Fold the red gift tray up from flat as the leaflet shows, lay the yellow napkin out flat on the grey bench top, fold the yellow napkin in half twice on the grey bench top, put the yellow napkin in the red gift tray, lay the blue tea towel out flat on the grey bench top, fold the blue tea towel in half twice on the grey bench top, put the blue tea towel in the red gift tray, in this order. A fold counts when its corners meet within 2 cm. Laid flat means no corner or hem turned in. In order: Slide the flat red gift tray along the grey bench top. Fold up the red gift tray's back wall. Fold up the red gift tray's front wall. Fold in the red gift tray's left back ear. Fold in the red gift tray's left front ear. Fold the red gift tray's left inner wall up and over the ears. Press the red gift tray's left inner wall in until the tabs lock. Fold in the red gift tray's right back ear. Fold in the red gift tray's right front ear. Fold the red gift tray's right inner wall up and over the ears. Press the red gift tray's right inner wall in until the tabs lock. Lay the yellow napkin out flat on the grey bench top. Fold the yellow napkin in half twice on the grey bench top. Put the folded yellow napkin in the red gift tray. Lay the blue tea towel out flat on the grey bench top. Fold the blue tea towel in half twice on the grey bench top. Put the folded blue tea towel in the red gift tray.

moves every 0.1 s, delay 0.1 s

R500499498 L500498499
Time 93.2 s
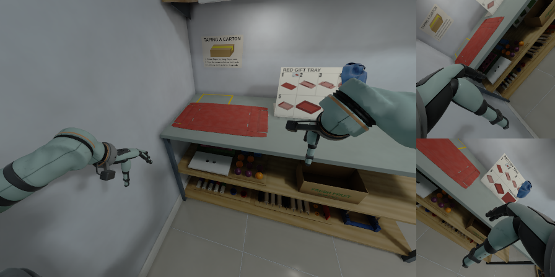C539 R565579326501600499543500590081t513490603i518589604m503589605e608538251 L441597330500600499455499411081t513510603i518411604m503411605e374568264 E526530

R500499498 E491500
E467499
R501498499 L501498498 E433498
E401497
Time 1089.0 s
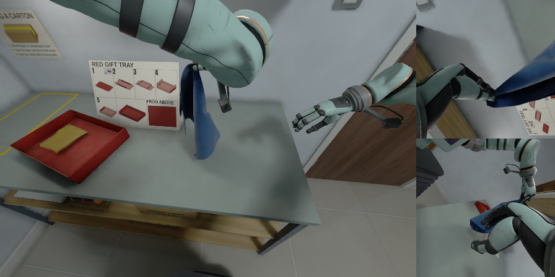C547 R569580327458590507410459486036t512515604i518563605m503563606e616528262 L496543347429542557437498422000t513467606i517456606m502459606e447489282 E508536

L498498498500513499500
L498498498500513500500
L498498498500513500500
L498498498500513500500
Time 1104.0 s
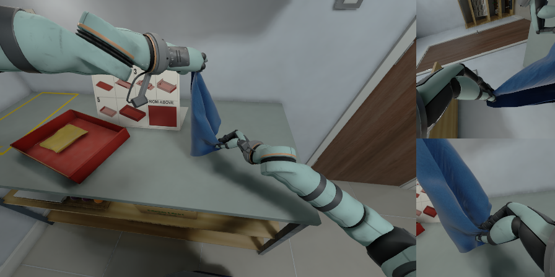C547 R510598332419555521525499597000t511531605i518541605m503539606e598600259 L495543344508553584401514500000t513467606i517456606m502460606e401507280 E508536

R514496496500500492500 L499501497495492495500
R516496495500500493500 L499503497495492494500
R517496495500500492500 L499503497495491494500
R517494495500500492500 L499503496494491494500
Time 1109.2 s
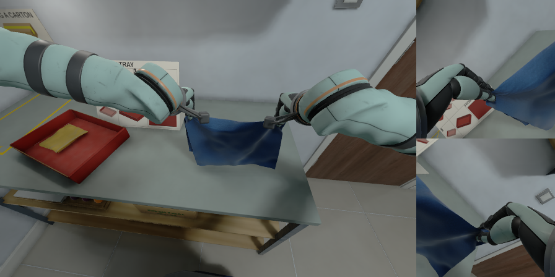C547 R547570327506597525512475596000t511531606i518541605m503538606e612551271 L490570336505597524486525404000t513467606i517456606m502460606e413510290 E508536

R498486501499499493500 L498501499499498493500
R499485502499499492500 L499501498499498493500
R499485503499498492500 L500501498499499492500
R498484502499498491500 L501502498499499491500
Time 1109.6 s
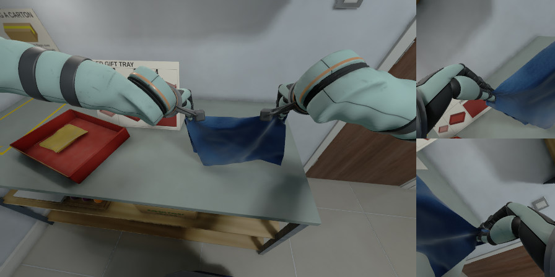C547 R547564328517596524507475597000t512531606i518541605m503538606e608544274 L490571335516596523491524403000t513467606i517456606m502460606e408514289 E508536

R497483502500498491500 L501503498499498491500
R497482503500498490500 L502503498499497490500
R498482503499498490500 L503504498499498490500
R498482503499498490500 L504504498499498489500
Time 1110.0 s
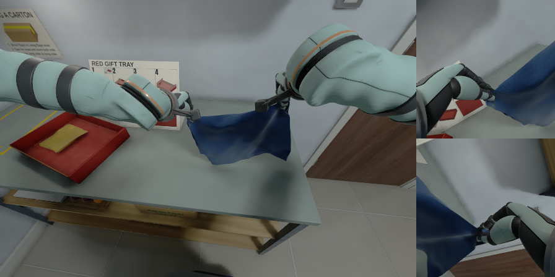C547 R547557330530593523500476597000t512531606i518541605m503538606e604538277 L491573335529593522498523403000t513467606i517456606m502460606e406517290 E508536

R498482502499497489500 L505504498499498489500
R497483502499497489500 L506505497499498489500
R497485502499498489500 L507505497499498489500
R498485503499498488500 L509505497499498488500e501510505
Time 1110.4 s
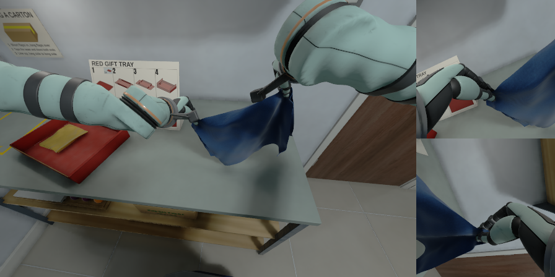C547 R546550332544587523493478597000t512531606i518541605m503538606e599531279 L494575335543588521505521402000t513467606i517456606m502460606e404522291 E508536

R498485503499498488500 L510506497499497488500
R498486502499498489500 L511506497499497489500
R498488503499497489500 L512507497499498489500
R498488503499497489500 L513506498499498488500
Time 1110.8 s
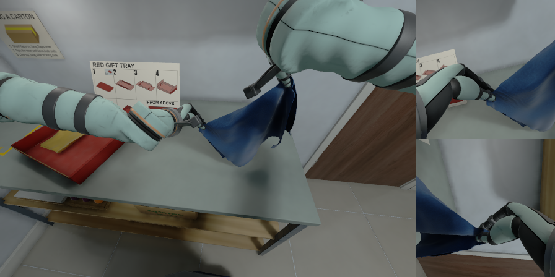C547 R546545334558578522486483597000t512531606i518541605m503538606e594527281 L499579334557579521512518402000t513467606i517456606m502460606e406528294 E508536

R498488503499498489500 L513506498499498488500e502527508
R499489503499498488500e490491502 L514506498499498489500e502533509
R498490503499497489500 L515507497499498489500e505534509
R499492503499497490500 L515507498499497489500e505534508
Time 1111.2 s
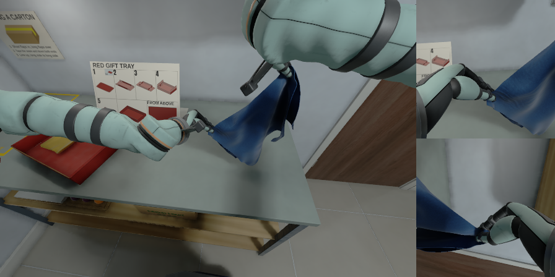C547 R546540336570567523480488597000t512531606i518541605m503538606e590523281 L505581334569569522518513402000t513467606i517457606m502460606e407540298 E508536

R499492502499498490500e492492501 L515504499499497489500e506533505
R499494501499498490500e492489499 L515506498499498490500e507534504
R498494501499498491500 L515505497499498490500e508533503
R499495501499498491500 L515505498499498490500e509535502
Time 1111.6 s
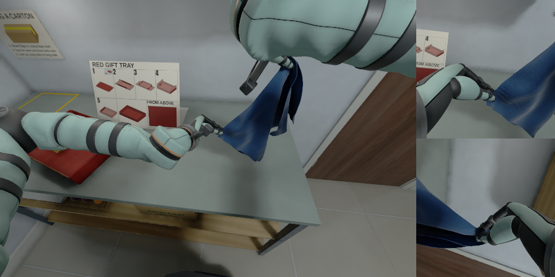C547 R546538337578558524475493597000t512531606i518541605m503538606e587520281 L511584334577559523522508403000t513467606i517457606m502460606e409551299 E508536

R500495502499498492500 L514505499500499491500e509535500
R499497502499498492500 L514505498500499492500e509534498
R499497501500499493500 L513504498499498493500e510531497
R499498500500499494500 L511503498500498493500e510527497
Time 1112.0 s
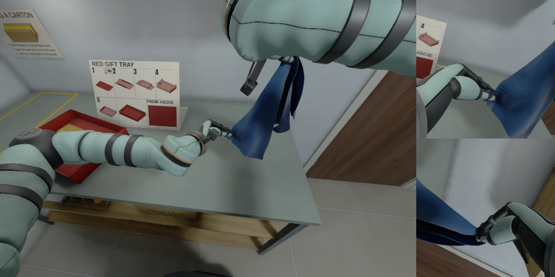C547 R545536339585547526472498596000t512531606i518541605m503538606e584520282 L518586333585548524526503403000t513467606i517457606m502460606e414569299 E508536

R499499500499499495500 L509503498500499494500e508523497
R499499500500499497500 L506502499
R500498499
R500498498500500500500
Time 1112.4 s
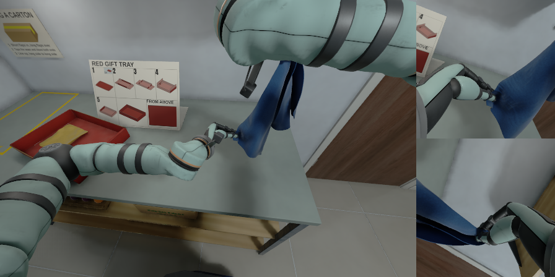C547 R545535340587542527471501596000t512531606i518541605m503538606e583520283 L521587333587542525527500404000t513467606i517457606m502460606e416574298 E508536

hold
hold
hold
hold
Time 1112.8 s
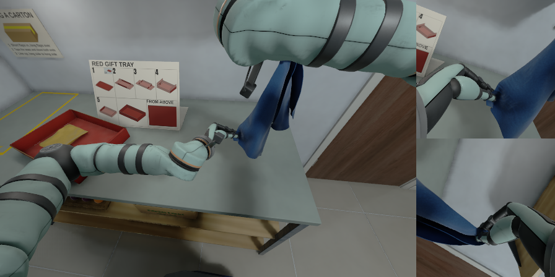C547 R545535340587542527471501596000t512531606i518541605m503538606e583520283 L521587333587542525527501404000t513467606i517457606m502460606e416575298 E508536

hold
hold
L501498499
hold
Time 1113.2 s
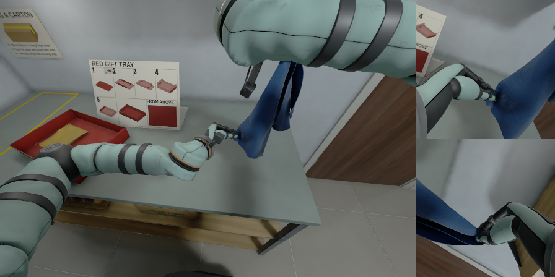C547 R545535340587542527471501596000t512531606i518541605m503538606e583520283 L521587333587542525527501404000t513467606i517457606m502460606e416574298 E508536

hold
hold
hold
hold
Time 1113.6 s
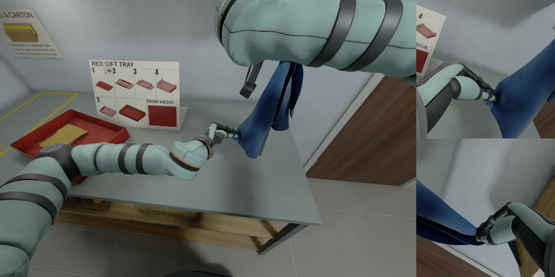C547 R545535340587542527471501596000t512531606i518541605m503538606e583520283 L521587333587542525527501404000t513467606i517457606m502460606e416574298 E508536

hold
hold
hold
hold
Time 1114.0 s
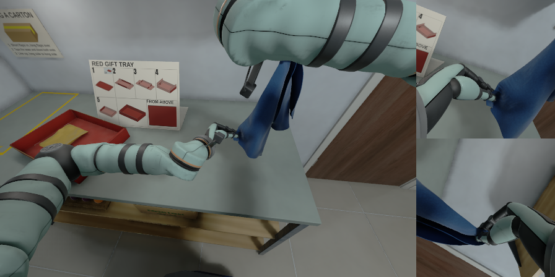C547 R545535340587542527471501596000t512531606i518541605m503538606e583520283 L521587333587542525527501404000t513467606i517457606m502460606e416574298 E508536

hold
hold
hold
hold
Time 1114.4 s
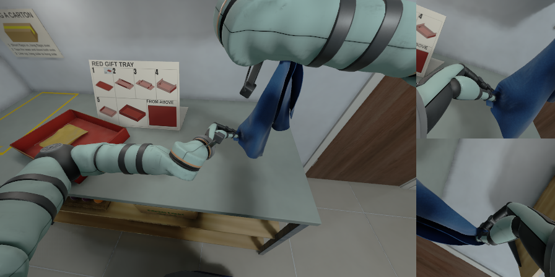C547 R545535340587542527471501596000t512531606i518541605m503538606e583520283 L521587333587542525527501404000t513467606i517457606m502460606e416574298 E508536

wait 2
Lt502480493i499510496m501501498
Lt500501499i501490502m500486501
Lt500518500i501476501m500472501
Lt501524499i500476500m500475500
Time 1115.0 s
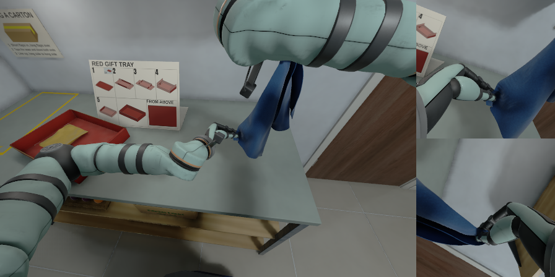C547 R545535340587542527471501596000t512531606i518541605m503538606e583520283 L521587333587542525527501404001t513466606i517452607m502453606e416574298 E508536

Lt500526499m501484499
Lt500515498i500489498m501490499
hold
Li500497499
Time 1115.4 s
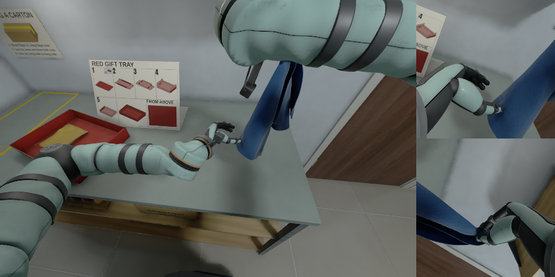C547 R545535340587542527471501596000t512531606i518541605m503538606e583520283 L521587333587542525527501404049t513492605i518430606m503430606e416574298 E508536

hold
hold
hold
hold
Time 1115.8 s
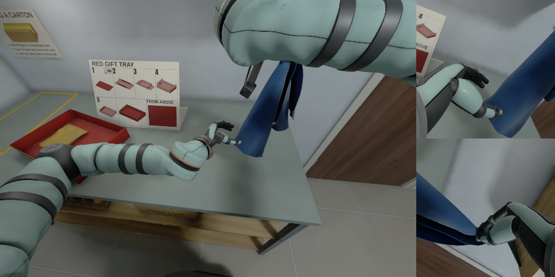C547 R545535340587542527471501596000t512531606i518541605m503538606e583520283 L521587333587542525527501404053t513493604i517428605m503428606e416574298 E508536

hold
hold
hold
hold
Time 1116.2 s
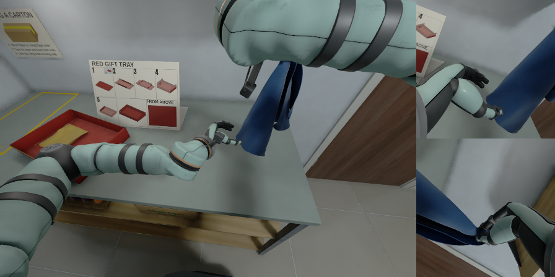C547 R545535340587542527471501596000t512531606i518541605m503538606e583520283 L521587333587542525527501404053t513493604i517428605m503428606e416574298 E508536

L499498498
L497497497e497506496
L494495497
L492494497e493505495
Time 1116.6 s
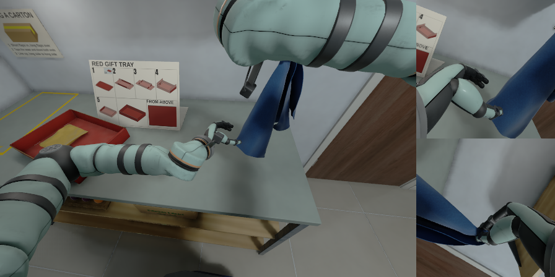C547 R545535340587542527471501596000t512531606i518541605m503538606e583520283 L520587333587542525527500404053t513493604i517428605m503428606e415576297 E508536

L491494496
L491493496e492504494
L491493496
L491494496e492505494
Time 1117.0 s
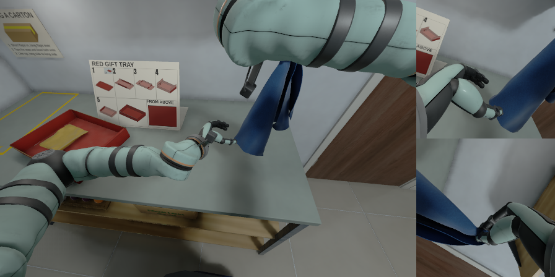C547 R545535340587542527471501596000t512531606i518541605m503538606e583520283 L517585332587542525527500404053t513493604i517428605m503428606e412577295 E508536

L492495496
L494496497e496506495
L497497498
hold
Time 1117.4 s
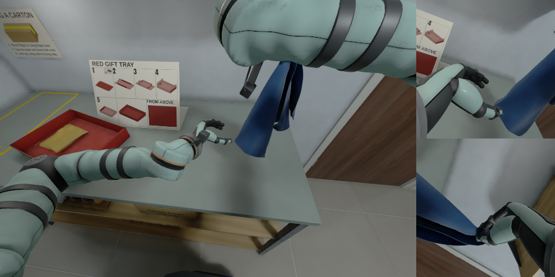C547 R545535340587542527471501596000t512531606i518541605m503538606e583520283 L513583331587542525527501404053t513493604i517428605m503428606e409579293 E508536

hold
hold
hold
hold
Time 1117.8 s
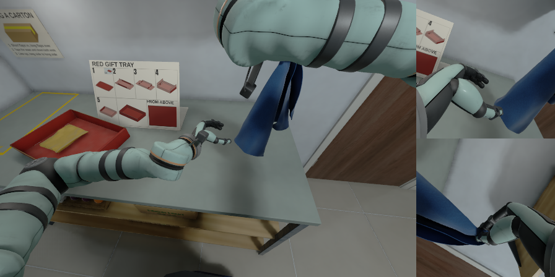C547 R545535340587542527471501596000t512531606i518541605m503538606e583520283 L513583331587542525527501404053t513493604i517428605m503428606e409580292 E508536

hold
hold
hold
hold
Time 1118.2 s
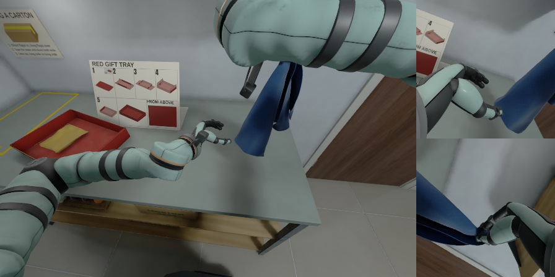C547 R545535340587542527471501596000t512531606i518541605m503538606e583520283 L513583331587542525527501404053t513493604i517428605m503428606e409580292 E508536

hold
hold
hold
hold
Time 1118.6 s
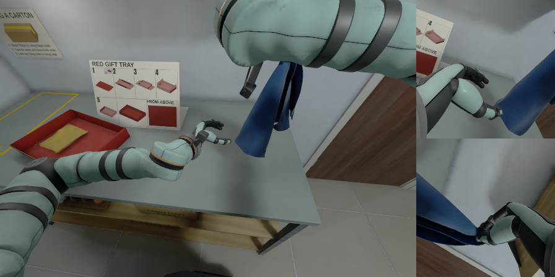C547 R545535340587542527471501596000t512531606i518541605m503538606e583520283 L513583331587542525527501404053t513493604i517428605m503428606e409580292 E508536

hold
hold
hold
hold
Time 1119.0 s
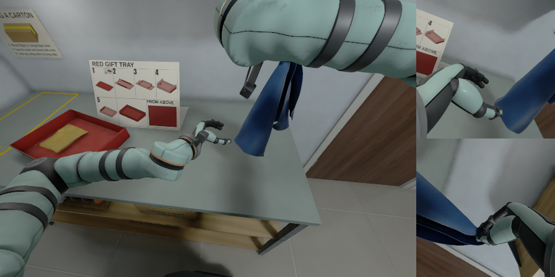C547 R545535340587542527471501596000t512531606i518541605m503538606e583520283 L513583331587542525527501404053t513493604i517428605m503428606e409580292 E508536

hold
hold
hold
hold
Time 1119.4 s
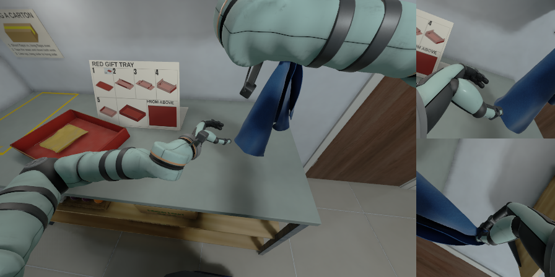C547 R545535340587542527471501596000t512531606i518541605m503538606e583520283 L513583331587542525527501404053t513493604i517428605m503428606e409580292 E508536

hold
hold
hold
L502500500500502499500t500506500i500494500m500495500e499504497
L503502502500505497500t500511500i500489500m500489500
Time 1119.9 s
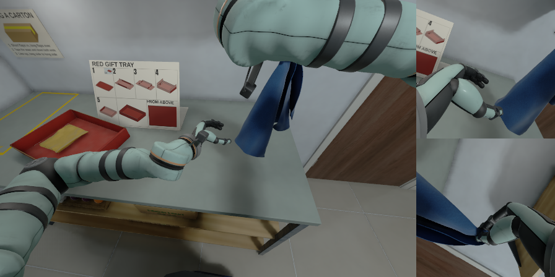C547 R545535340587542527471501596000t512531606i518541605m503538606e583520283 L513583331587542524527500404053t513493604i517428605m503428606e409580292 E508536

L505505503499507496500t500512500i500489500m500489500e497510493
L507508504499509495500t500508500e498515492
L508508505499511495500e499513492
L508508506499511495500
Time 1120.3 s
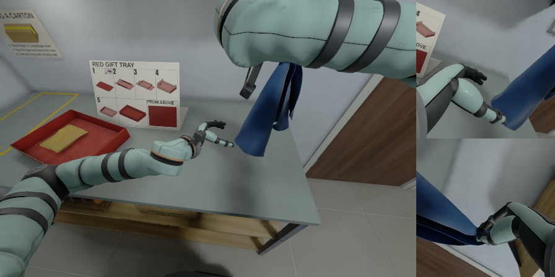C547 R545535340587542527470501596000t512531606i518541605m503538606e583520283 L516586332592537513515498401077t513506604i518416605m503416606e408585289 E508536

L508509506499511494500
L508509505499510494500
L507506504500508496500
L505504502500506497500
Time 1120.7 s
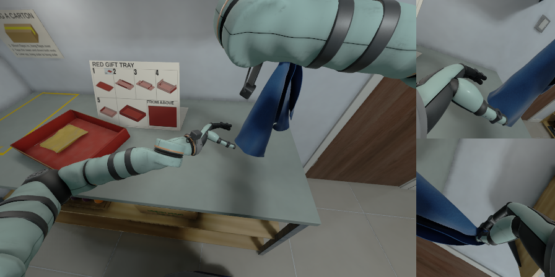C547 R545535340587542527471501596000t512531606i518541605m503538606e583520283 L520591335596529498499496400078t513506604i518416605m503416606e408585289 E508536

L503502500
hold
L500498499
hold
hold
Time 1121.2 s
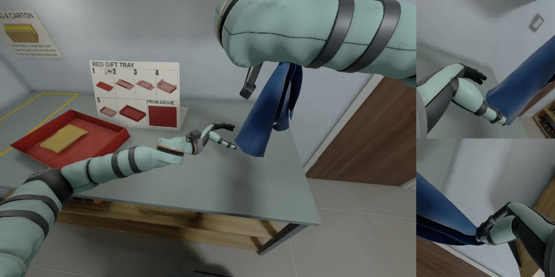C547 R545535340587542527471501596000t512531606i518541605m503538606e583520283 L520592336596527494495496400078t513506604i518416605m503416606e408585289 E508536

hold
hold
L503499499500501500500t500497500i500502500m500499499
L507500498499502500500t500494501i500503501m500501500
L510501498499503500500t500498500i500502500
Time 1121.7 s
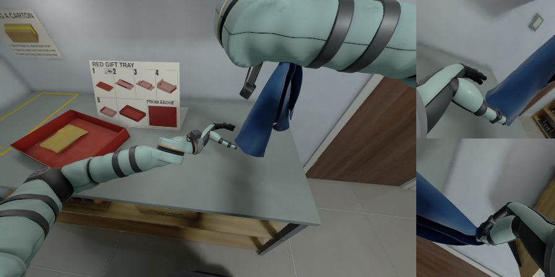C547 R545535340587542527471501596000t512531606i518541605m503538606e583520283 L521592336596527493494495400075t513504605i517417606m503416605e408585289 E508536

L511501499499503500500t500498500
L511501499499503500500t500492501i500505501m500503500
L511500499499503500500t499500500i500499500m500500499
L510500498499503500500t500494501i500503501m500502500
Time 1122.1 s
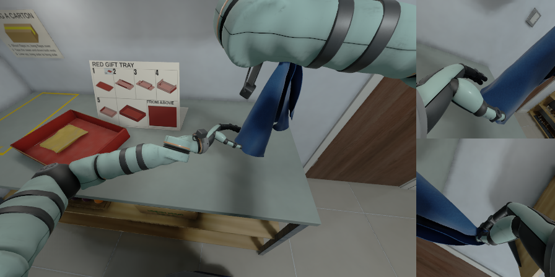C547 R545535340587542526471501596000t512531606i518541605m503538606e583520283 L527593335596527487489493401066t513498605i517420606m503418605e412584292 E508536

L507500498500502500500t500504499i500498499m500501500
Lt500498500i501500500m500502500
Lt500492500i500504500m500504500
Lt500503499i500499499m501500500
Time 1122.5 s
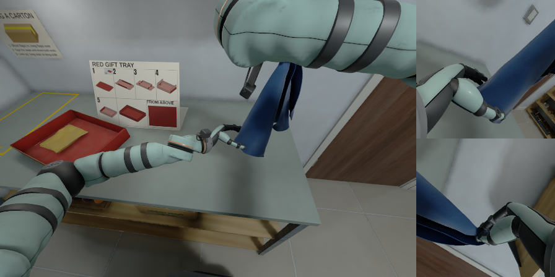C547 R545535340587542527471501596000t512531606i518541605m503538606e583520283 L528593335595527486487493401065t513497605i518420606m503420605e414584293 E508536

Lt500505499i500499499m500499500
hold
hold
Lt500497500i500503500m500503500
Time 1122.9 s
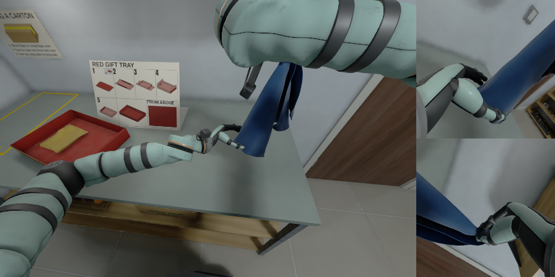C547 R545535340587542527471501596000t512531606i518541605m503538606e583520283 L528593335595527486487493401070t513502604i518420605m503419605e414584293 E508536

Lt500491500i500509500m500509500
Lt500488500i500512500m500512500
Lt500488500i500512500m500512500
Lt500499500i500501500m500501500
Lt500495500i500503500m500501500
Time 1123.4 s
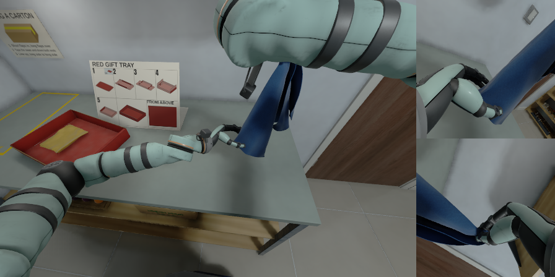C547 R545535340587542527471501596000t512531606i518541605m503538606e583520283 L528593335595527486487493401045t513490605i518432605m503432605e414584293 E508536

Lt500491499i500506499m500503499
Lt501489499i500508499
Lt501491499i500507500m500505500
Lt500493499i500506500m500505500
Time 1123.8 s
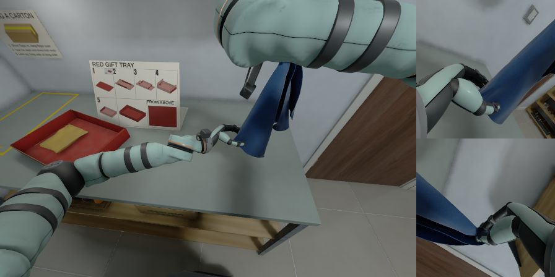C547 R545535340587542527471501596000t512531606i518541605m503538606e583520283 L528593335595527486487493401035t513483604i518437605m503434605e414584293 E508536

Lt500494499i500505500m500505500
Lt500496500m500504500
Lt500499500m500503500
Lt500501501m500502500
